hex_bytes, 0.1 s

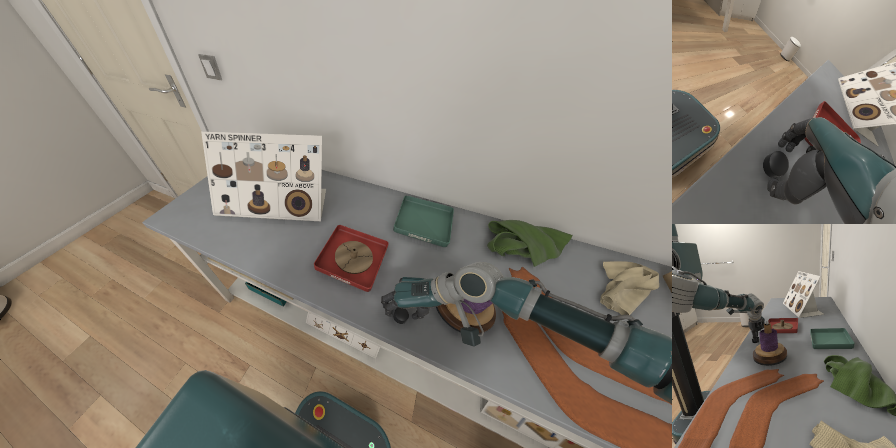R 174 599 219, 0 100 0, -97 0 23, 49, tips 15 14 124, 24 78 125, 6 79 125, -10 40 66, -21 39 59. Base. Camera 629, 0 75 67, 100 0 0

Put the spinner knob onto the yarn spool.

80680582C800800800858800800800800800800800800800800800800800800800800800800
